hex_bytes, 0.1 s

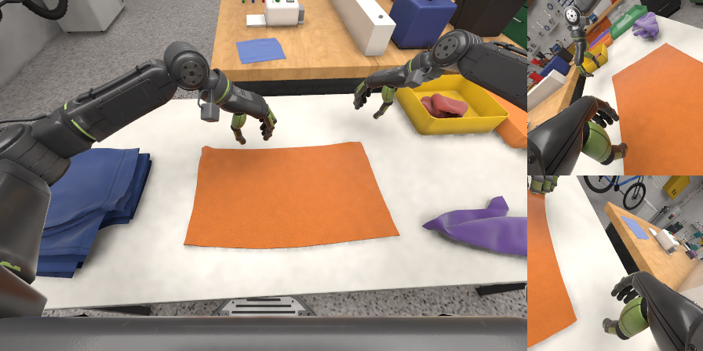R 298 417 520, 0 100 0, -67 0 74, 42, tips 15 18 125, 21 76 125, 4 75 125, -13 76 122, -28 78 109. L -24 401 394, 3 100 1, -96 3 -29, 43, tips 15 -18 124, 21 -75 126, 4 -76 125, -13 -76 122, -28 -78 109. Base. Head 0 55. Camera 507, 0 82 57, 100 0 0

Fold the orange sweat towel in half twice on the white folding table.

8467DD80B7F77F175E9068008008008008008008008008008008008008008008008D776B80A7EB7FB8138F2800800800800800800800800800800800800800800800800800800800800
